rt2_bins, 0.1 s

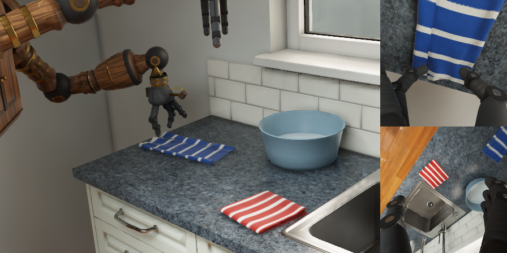R 686 31 445, 0 0 -100, 0 100 0, 126, tips 0 -75 145, 23 74 147, 0 74 147, -23 74 147. L 493 476 62, 0 0 -100, -49 -87 0, 51, tips 0 36 145, 23 -100 131, 0 -34 147, -23 -101 131. Camera 682 -1374 718, -5 94 -34, 100 3 -8

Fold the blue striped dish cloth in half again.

0 128 128 128 128 128 128 0 128 128 128 128 128 128 128 128 128 128 128 128 116 134 124 127 127 128 149 128 128 128 128 128 128 128 128 128 128 128 128
